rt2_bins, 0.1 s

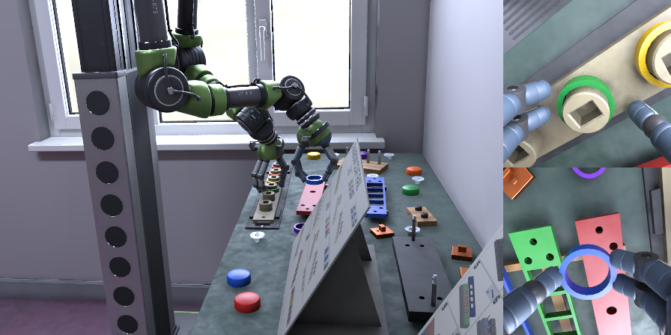R 420 -20 117, 0 0 -100, -99 17 0, 39, tips 0 -29 145, 12 26 146, -12 28 146. L 285 131 35, -2 -2 -100, 65 76 -3, 63, tips 0 43 145, 12 -38 146, -12 -38 146. Base. Camera 457 -1359 557, -15 94 -29, 99 14 -5

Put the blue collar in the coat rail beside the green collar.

0 128 128 128 128 128 128 206 128 128 128 128 128 128 128 128 128 128 128 130 128 128 128 127 128 127 127 128 128 128 128 128 128 128 128 128
